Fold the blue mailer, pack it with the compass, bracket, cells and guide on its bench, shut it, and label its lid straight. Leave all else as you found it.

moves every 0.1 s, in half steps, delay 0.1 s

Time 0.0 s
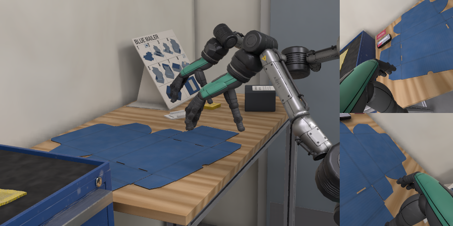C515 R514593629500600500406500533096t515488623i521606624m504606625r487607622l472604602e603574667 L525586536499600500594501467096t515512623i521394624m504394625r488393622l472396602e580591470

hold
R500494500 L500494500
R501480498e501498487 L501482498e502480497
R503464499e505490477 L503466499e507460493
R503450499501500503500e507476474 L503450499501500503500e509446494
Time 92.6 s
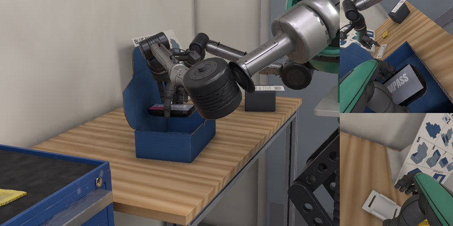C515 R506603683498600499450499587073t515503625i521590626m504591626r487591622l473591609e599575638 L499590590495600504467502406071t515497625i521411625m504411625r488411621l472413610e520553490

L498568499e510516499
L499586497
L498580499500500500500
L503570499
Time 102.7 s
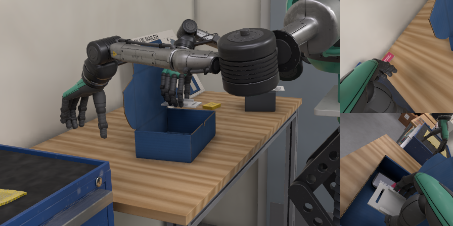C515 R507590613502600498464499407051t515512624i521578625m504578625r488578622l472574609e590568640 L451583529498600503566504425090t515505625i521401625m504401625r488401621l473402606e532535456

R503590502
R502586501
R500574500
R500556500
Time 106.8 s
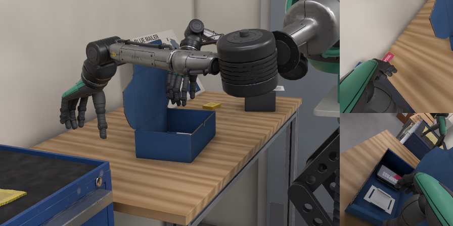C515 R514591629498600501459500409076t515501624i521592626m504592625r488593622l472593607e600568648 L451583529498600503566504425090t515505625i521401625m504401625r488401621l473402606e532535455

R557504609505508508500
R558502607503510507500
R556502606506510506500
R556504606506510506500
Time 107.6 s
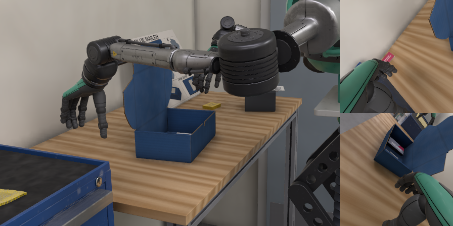C515 R534593674487599507447500415076t515501624i521592626m504592625r488593622l472594607e622566660 L452583529498600503566504425090t515505625i521401625m504401625r488401621l473402606e532535455

R525524615505508508500
R515530616505508508500
R504536614506510506500
R496538604506508506500
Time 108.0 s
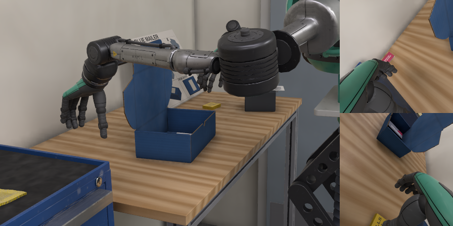C515 R538600702482598511441498419076t515501624i521592626m504592625r488593622l472594607e620560664 L452583529498600503566504425090t515505625i521401625m504401625r488401621l473402606e532535455

R496526563505504503500
R498508522
R499500502
hold
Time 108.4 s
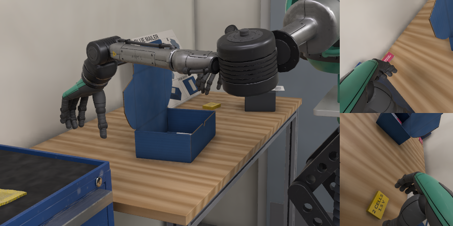C515 R537603710481597513440499420076t515501624i521592626m504592625r488593622l472594607e615556665 L451583529498600503566503425090t515505625i521401625m504401625r488401621l473402606e532535455

R499506497
R498534496
R494562494500502500500
R495560497
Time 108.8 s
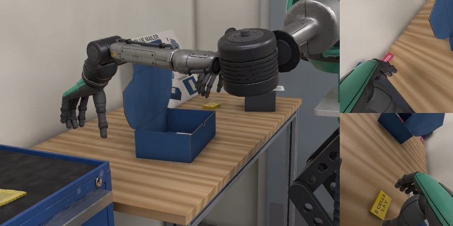C515 R537610709481597514439499421076t515501624i521592626m504592625r488593622l472594607e614558664 L452583529498600503566504425090t515505625i521401625m504401625r488401621l473402606e532535455

R498540499
R500526500
R501524498
R500514500
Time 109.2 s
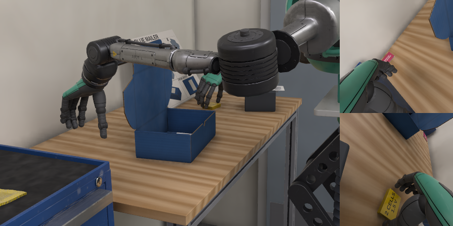C515 R537617709481597514439499421076t515501624i521592626m504592625r488593622l472594607e612558663 L452583529498600503566504425090t515505625i521401625m504401625r488401621l473402606e532535455

R500506500
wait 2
Rt500505500i500495500m500494500r500495500l500495502
Rt500511500i500489500m500489500r500490500l500489502
Rt500511500i500488500m500488500r500489500l500488501
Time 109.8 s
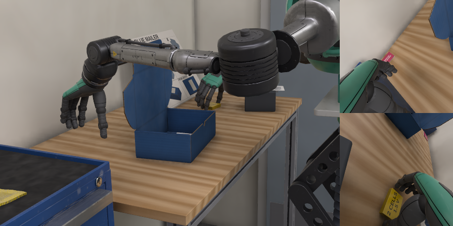C515 R537618709481597514439499421071t515504625i521591625m504589625r488590622l472591609e612559663 L452583529498600503566504425090t515505625i521401625m504401625r488401621l473402606e532535455

Rt500511500i500488500m500488500r500488500l500489500
Rt500499500i500497500m499500500r500495500l500498500
Rt500505500i500501500m500499499
Rt500511499i500498500m500498499
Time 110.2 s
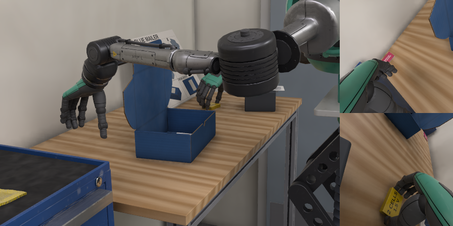C515 R537618709480597514439499421057t515509625i521582625m504581626r488578622l473579609e612559663 L452583529498600503566504425090t515505625i521401625m504401625r488401621l473402606e532535455

Rt501515499i500496500m500496499
Rt501513499i500495500
Rt500514499i500491500m500492499r500497500l500497500
Rm501491499
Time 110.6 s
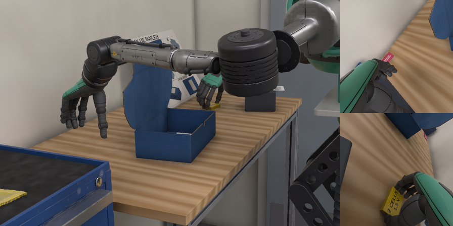C515 R537618709481597514439499421055t515512625i521583626m504582625r488577622l473579610e612559663 L452583529498600503566504425090t515505625i521401625m504401625r488401621l473402606e532535455

hold
Rt500514498i500492499
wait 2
R497480493m500493499r500498499
R492458479500498500500
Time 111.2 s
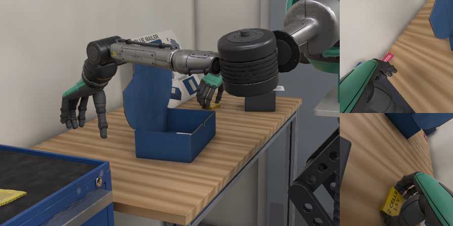C515 R536617708481597514439499421055t515512624i521582625m504582626r488576622l473578610e612559663 L451583529498600503566503425090t515505625i521401625m504401625r488401621l473402606e532535455

R482446446500496500500
R473448415500494500500
R468452397500492500500
R466456396500492500500
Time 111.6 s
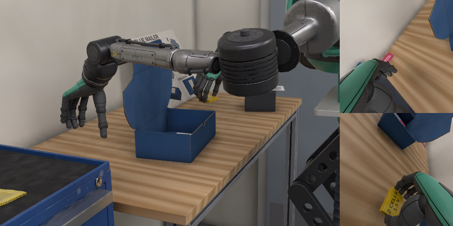C515 R532607696480597514442500419055t515511624i521582625m504582626r487576621l473578610e618563662 L452583529498600503566503425090t515505625i521401625m504401625r488401621l473402606e532535456

R465460395498492499500
R465462395497492501500
R465464395497492501500
R465468395498492499500
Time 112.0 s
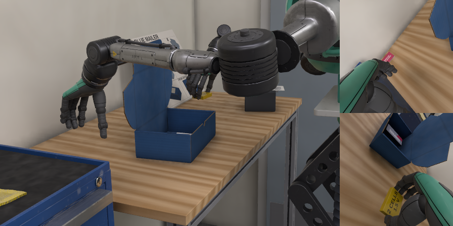C515 R525598673480597513446500416055t515511624i521582625m504582626r487576621l473578610e620567658 L451583529498600503566503425090t515505625i521401625m504401625r488401621l473402606e532535455

R465468395500492500500
R464472392500492500500t499515499r500499500
R464476392499492502500
R462480391499492502500
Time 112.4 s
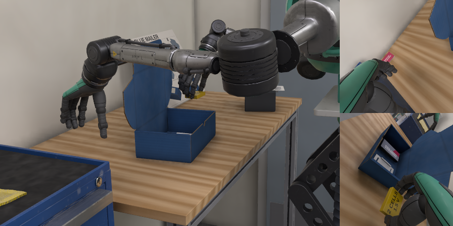C515 R518592650479597512451500413055t515511624i521582625m504582626r487576621l473578610e615570654 L452583529498600503566503425090t515505625i521401625m504401625r488401621l473402606e532535456

R462482391498492499500
R463486389498492499500
R465490390499492502500
R465494390499492502500
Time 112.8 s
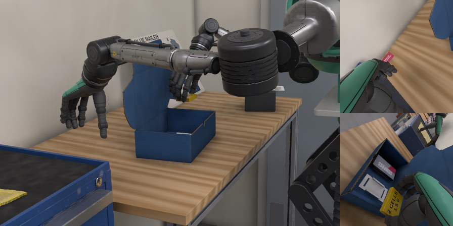C515 R510589626479597510456500410055t514511625i521582625m504582626r487576622l473578610e606572648 L451583529498600503566503425090t515505625i521401625m504401625r488401621l473402606e532535455

R463496389499492502500
R463500389500492500500
R463502389500492500500e452488467
R467506399499494502500e456476487
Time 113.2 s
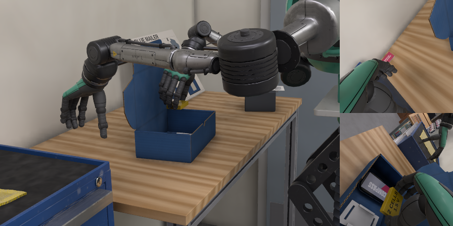C515 R503589602479597509462500408055t514511625i521582625m504582626r487576622l473578610e596572639 L452583529498600503566503425090t515505625i521401625m504401625r488401621l473402606e532535455

R480504438499496502500e474480500
R495502478
hold
hold
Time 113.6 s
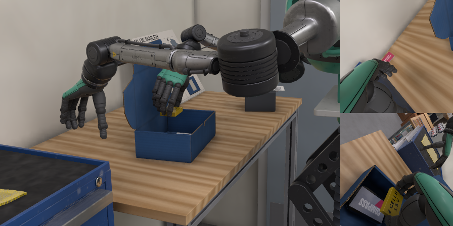C515 R500590591478597508464499407055t514511625i521582625m504582626r487576622l473578610e590569637 L451583529498600503566503425090t515505625i521401625m504401625r488401621l473402606e532535455

hold
hold
R499530502
R499562502
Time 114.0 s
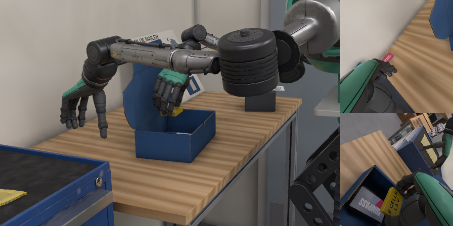C515 R499590591478597508464499407055t514511625i521582625m504582626r487576622l473578610e590569637 L451583529498600503566504425090t515505625i521401625m504401625r488401621l473402606e532535455

R501578503
R501572503
R500556500
R501538498
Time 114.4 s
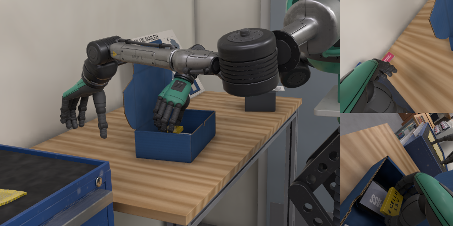C515 R499606591478597508464499407055t514511625i521582625m504582626r487576622l473578610e593572636 L452583529498600503566503425090t515505625i521401625m504401625r488401621l473402606e532535455

R501528498
R500522500
R500514500
hold
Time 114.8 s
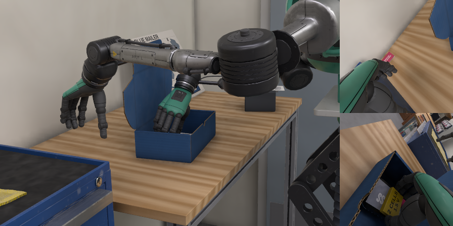C515 R499612591478597508464499407055t514511625i521582625m504582626r487576622l473578610e595574635 L451583529498600503566504425090t515505625i521401625m504401625r488401621l473402606e532535455

hold
Rt500512499i500495500m500495499r500499500
Rt500504500i500498500m500498500
R500498500t500499500i500501500m500501500r500501500l500501500
Rt500499500i500501500m500501500r500502500l500502500
Rt500498500i500502500m500502500r500503500l500503500
Rt500498500i500503500m500502500r500503500l500503500
